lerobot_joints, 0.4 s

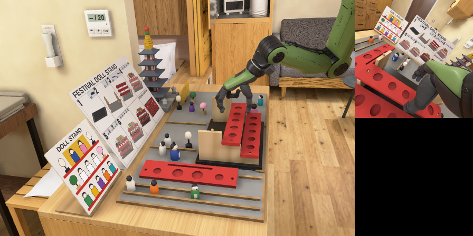R joints -11 24 128 -85 40, 402 -285 144, 1 -1 -100, 88 -48 1, 68, tips 15 5 124, 23 88 126, 6 88 125, -10 40 66. Torso joints 903. Base. Camera 769 596 592, -17 -88 -45, -97 22 -7
{"j1.pos": -11.5, "j2.pos": 23.9, "j3.pos": 128.0, "j4.pos": -85.1, "j5.pos": 40.0, "grip.pos": 71, "thumb_x.pos": 15.2, "thumb_y.pos": 5.0, "thumb_z.pos": 124.4, "index_x.pos": 23.4, "index_y.pos": 88.3, "index_z.pos": 125.6, "middle_x.pos": 6.0, "middle_y.pos": 88.5, "middle_z.pos": 125.4, "ring_x.pos": -10.1, "ring_y.pos": 40.3, "ring_z.pos": 65.6, "t1.pos": 903.0, "forward.pos": 0.0, "left.pos": 0.0, "turn_left.pos": 0.0}

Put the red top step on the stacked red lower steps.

{"j1.pos": -10.3, "j2.pos": 24.4, "j3.pos": 129.1, "j4.pos": -88.4, "j5.pos": 41.0, "grip.pos": 75, "thumb_x.pos": 15.2, "thumb_y.pos": 2.0, "thumb_z.pos": 124.4, "index_x.pos": 23.4, "index_y.pos": 91.3, "index_z.pos": 125.6, "middle_x.pos": 6.0, "middle_y.pos": 91.5, "middle_z.pos": 125.4, "ring_x.pos": -10.1, "ring_y.pos": 40.6, "ring_z.pos": 65.0, "t1.pos": 902.7, "forward.pos": 0.0, "left.pos": 0.0, "turn_left.pos": 0.0}
